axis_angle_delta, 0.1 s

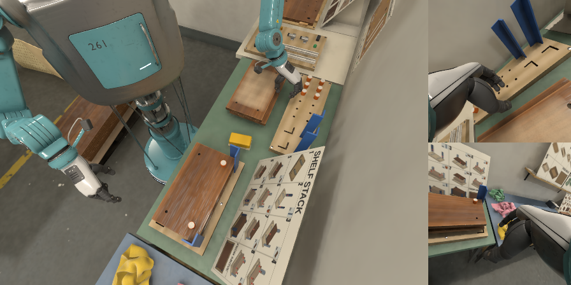R 434 -163 221, -1 25 -97, 100 -1 -1, 47, tips 16 4 125, 16 89 125, 6 44 74. L 299 511 110, 0 0 -100, -76 -65 0, 36, tips 15 -21 125, 24 -73 126, 6 -72 125. Base. Camera 719 62 808, -43 13 -89, 41 91 -6

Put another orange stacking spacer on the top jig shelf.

right position: -0.1 0.0 0.1; rotation: -0.57 -0.82 -0.05 0.1; gripper: 4.7; thumb: 0.0 0.0 0.0; index: 0.1 0.0 0.0; middle: 0.0 0.0 0.0
left position: -0.7 4.9 -0.7; rotation: 0.05 0.00 1.00 5.1; gripper: 3.7; thumb: 0.0 0.1 0.0; index: 0.0 0.0 0.0; middle: 0.0 0.0 0.0
base: 0.0 0.0 0.0
